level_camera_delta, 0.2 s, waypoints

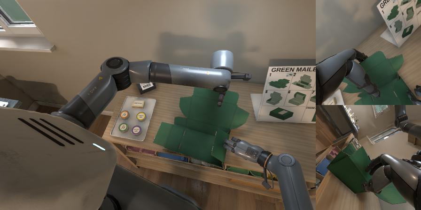R 231 779 269, -18 79 59, -83 -44 34, 35, tips 17 21 124, 26 72 125, 6 72 124, -13 40 67. L 193 618 441, -7 93 -36, -34 -36 -87, 96, tips 17 9 123, 29 -103 124, 6 -103 124, -13 -40 67. Base. Camera 1649, -12 82 56, 99 15 0

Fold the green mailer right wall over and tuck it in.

R500502500500500500499t500500500i500499500m500499500r500500500 L499498497499500501499t500500500i500500500m500501500r500500499 B500500500
